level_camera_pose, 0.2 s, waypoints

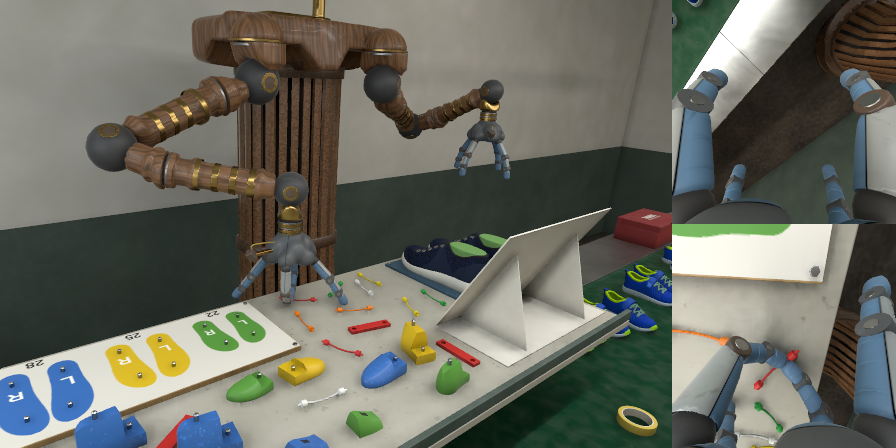R -91 555 1096, 0 100 0, 7 0 100, 0, tips 0 -8 163, 133 0 168, 0 9 163, -134 0 166. L 559 337 1800, 0 100 0, -79 0 -62, 195, tips 0 110 179, 110 0 179, 0 -110 179, -110 0 179. Base. Camera 557, 1 31 95, 100 -4 0
R477639524500600500507500600000t500500500i500500500m500500500r500500500 L640584700500600500421500438195t500500500i500500500m500500500r500500500 B500500500

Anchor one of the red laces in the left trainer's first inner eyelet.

Rt500504497m500495496r508500505
